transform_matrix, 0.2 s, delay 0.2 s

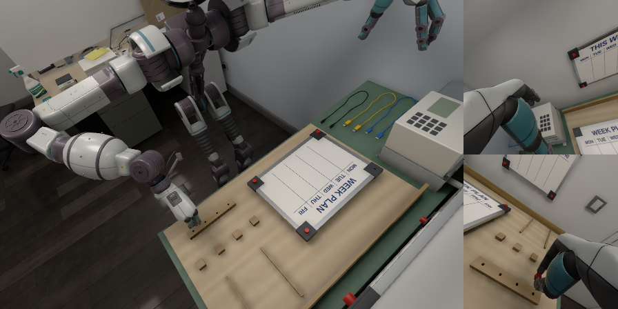R 553 -416 114, 0 1 -100, 100 0 0, 1, tips 21 42 153, 24 72 155, 9 55 79. L 718 243 522, 0 0 -100, -97 -26 0, 119, tips 22 14 152, 30 -130 154, 6 -130 154. Base. Camera 1022 -424 891, -59 27 -76, 59 79 -18
right matrix: 0.001 1.000 0.002 0.553 1.000 -0.001 0.007 -0.416 0.007 0.002 -1.000 0.114; gripper: 0.001; thumb: 0.021 0.042 0.153; index: 0.024 0.072 0.155; middle: 0.009 0.055 0.079
left matrix: 0.258 -0.966 0.005 0.718 -0.966 -0.258 -0.003 0.243 0.004 -0.004 -1.000 0.522; gripper: 0.119; thumb: 0.022 0.014 0.152; index: 0.030 -0.130 0.154; middle: 0.006 -0.130 0.154
base: 0.000 0.000 0.000

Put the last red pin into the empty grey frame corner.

right matrix: 0.001 1.000 -0.002 0.591 1.000 -0.001 0.004 -0.323 0.004 -0.002 -1.000 0.117; gripper: 0.000; thumb: 0.025 0.061 0.146; index: 0.027 0.053 0.147
left matrix: 0.258 -0.966 0.002 0.720 -0.966 -0.258 -0.003 0.244 0.004 -0.001 -1.000 0.520
